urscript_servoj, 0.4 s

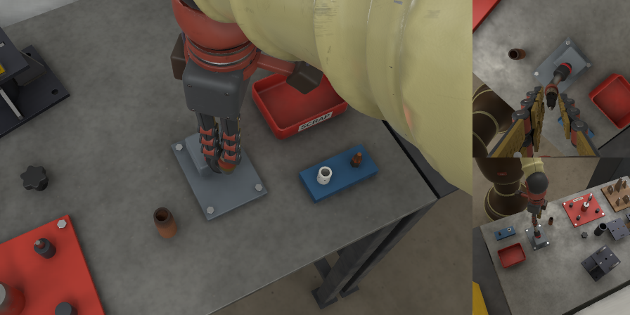R joints -16 24 24 78 1 54 -51, 656 184 173, 0 1 -100, 92 -39 -1, 22. Torso joints 255. Camera 366 206 714, 43 -5 -90, -14 -99 -1
servoj([-0.2804, 0.4159, 0.4206, 1.3527, 0.0130, 0.9459, -0.8943])
rq_move(212)
set_torso([0.255])

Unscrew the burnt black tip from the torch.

servoj([-0.2800, 0.4136, 0.4217, 1.3543, 0.0136, 0.9431, -0.0047])
